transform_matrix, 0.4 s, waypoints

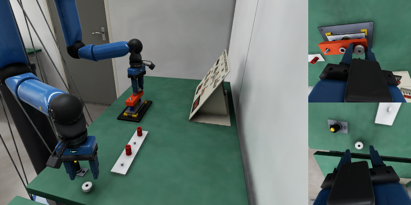R 308 -374 68, 0 0 -100, 100 9 0, 58. L 393 174 108, 0 0 -100, 48 88 0, 39. Base. Camera 556 -762 512, -7 88 -46, 100 7 -3
right matrix: -0.091 0.996 0.000 0.308 0.996 0.091 0.000 -0.374 0.000 -0.001 -1.000 0.068; gripper: 0.058
left matrix: -0.878 0.478 0.001 0.393 0.478 0.878 0.002 0.174 0.001 0.002 -1.000 0.108; gripper: 0.039
base: 0.000 0.000 0.000

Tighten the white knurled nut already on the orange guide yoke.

right matrix: -0.091 0.996 0.000 0.307 0.996 0.091 0.000 -0.374 0.000 0.000 -1.000 0.068
left matrix: -0.879 0.477 0.000 0.393 0.477 0.879 0.002 0.174 0.001 0.002 -1.000 0.108; gripper: 0.000
